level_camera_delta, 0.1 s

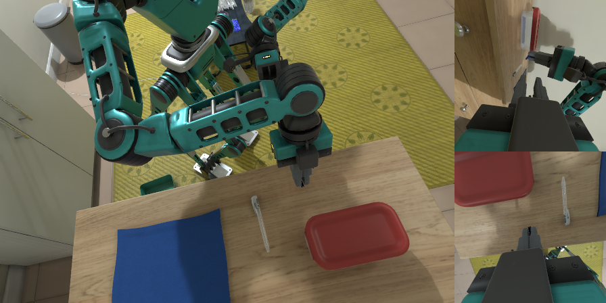R 69 521 204, 6 96 -27, -98 0 -20, 5. L 33 496 350, 10 20 -97, -5 -98 -20, 19. Camera 600, -14 88 46, 99 15 0

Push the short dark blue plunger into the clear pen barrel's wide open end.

R494470502500502501495 L504498479492497502500
